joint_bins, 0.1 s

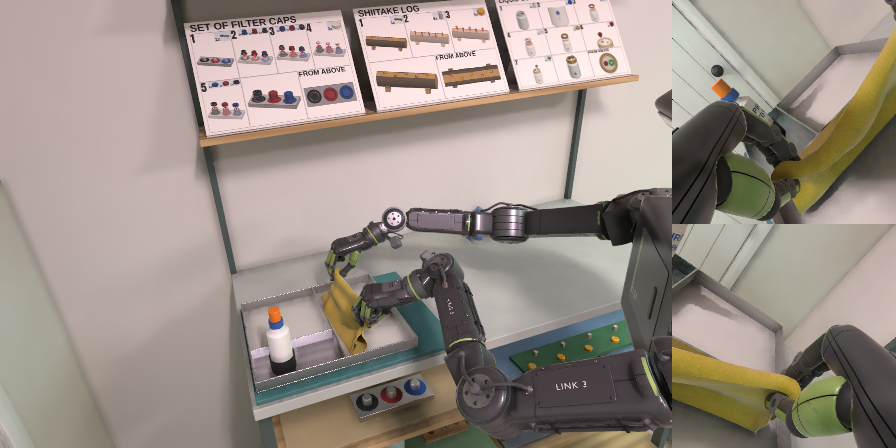R joints 68 26 -53 47 86 -39 -33, 747 -185 89, 34 22 -91, 77 50 41, 0, tips 20 44 123, 18 57 126, 6 49 123, -10 43 56, -22 42 51. L joints 58 -1 -65 80 -8 -94 75, 608 -27 82, 39 13 -91, -87 -28 -41, 1, tips 14 -39 123, 25 -55 125, 9 -55 125, -10 -43 56, -22 -42 51. Torso joints 403. Base. Camera 309 729 699, 38 -83 -41, -92 -38 -9

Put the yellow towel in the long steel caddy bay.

127 129 128 129 128 128 128 0 128 128 128 128 128 128 128 128 128 128 128 128 128 128 128 128 127 129 128 130 127 127 0 128 128 128 128 128 128 128 128 128 128 128 128 128 128 128 128 128 128 128
